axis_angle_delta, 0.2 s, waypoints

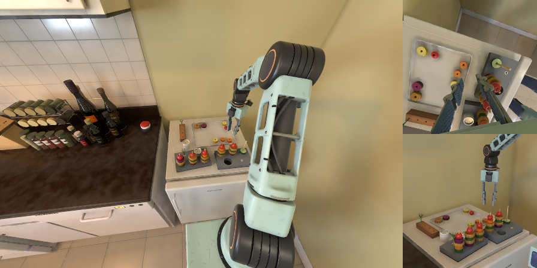R 566 -131 148, -1 0 -100, -84 -54 1, 38. Base. Camera 0 126 718, 69 -8 -72, -12 -99 0

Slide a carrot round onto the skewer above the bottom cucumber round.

position: 2.9 2.1 -3.4; rotation: -0.03 -0.24 -0.97 2.1; gripper: 3.8
base: 0.0 0.0 0.0
